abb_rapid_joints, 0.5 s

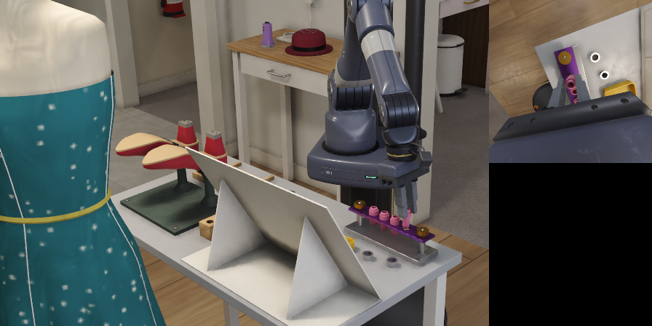R joints -25 43 72 5 59 142, 547 246 904, 7 12 -99, 87 -50 0, 21. Torso joints 455. Camera 2017 480 1663, -85 -35 -40, -36 93 -6
MoveAbsJ [-24.9,43.4,71.8,5.4,58.6,142.3], vmax, fine, tool0;
g_MoveTo 20.8;
Set_torso [455.0];

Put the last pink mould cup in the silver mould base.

MoveAbsJ [-24.9,45.8,73.3,5.7,54.6,141.8], vmax, fine, tool0;
g_MoveTo 15.9;
